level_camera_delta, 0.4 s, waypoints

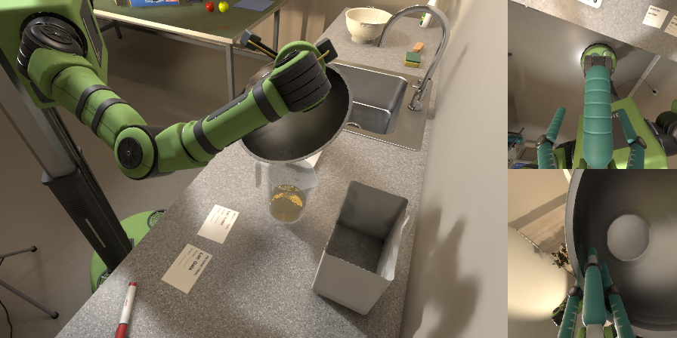R 88 275 578, 11 31 94, 8 94 -32, 24. L -186 224 806, 0 100 0, 31 0 -95, 102. Camera 673, 0 71 70, 100 0 0

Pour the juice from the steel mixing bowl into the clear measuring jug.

R499499500500500500476 L499500500500500500500
